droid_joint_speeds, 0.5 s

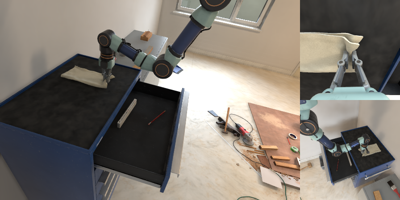R joints 2 15 94 0 -108 -94, 428 -14 979, 1 0 -100, -100 -3 -1, 8. Torso joints 440. Camera 60 784 1532, 10 -79 -61, -96 -24 15

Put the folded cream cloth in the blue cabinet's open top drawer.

[0.00, 0.00, -0.02, 0.00, 0.02, 0.00, 0.93, 0.058]
